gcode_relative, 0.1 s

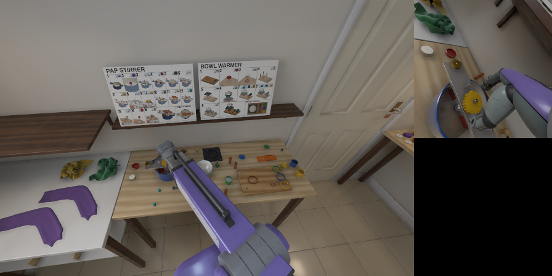R 695 102 137, 5 -12 -99, 98 19 3, 64, tips 15 8 122, 24 87 123, 6 88 123, -9 31 78, -18 32 69. Base. Camera 31 136 892, 66 -31 -69, -43 -90 0

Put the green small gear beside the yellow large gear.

G91 G1 X0.0 Y0.0 Z0.0 A0.0 B0.0 C0.0 S64.2
